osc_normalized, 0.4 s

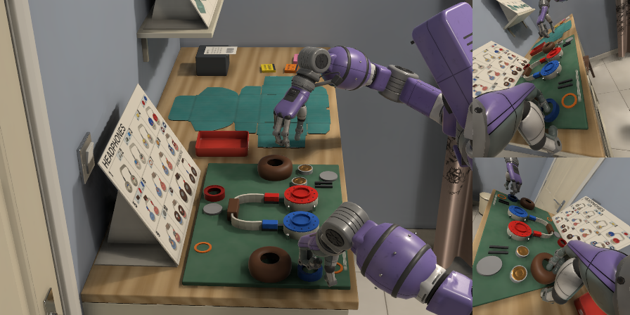R 545 -258 88, 3 3 -100, 63 77 4, 38, tips 15 20 124, 24 73 125, 6 73 126, -10 40 66. L 477 255 32, 0 0 -100, -49 87 0, 18, tips 17 -24 107, 17 -70 108, 6 -44 74, -10 -40 66. Base. Camera 537 1467 988, 8 -87 -48, -100 -8 -3

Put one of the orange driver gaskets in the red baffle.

[0.000, 0.000, 0.000, 0.000, 0.000, 0.000, 0.22, 0.000, 0.000, 0.000, 0.000, 0.000, 0.000, 0.000, 0.000, 0.000, 0.000, 0.000, 0.000, -0.142, -0.116, -0.001, 0.000, 0.000, 0.000, 0.83, -0.001, -0.032, -0.002, 0.000, 0.030, 0.000, 0.000, 0.000, 0.000, 0.000, 0.000, 0.000, 0.000, 0.000, 0.000]
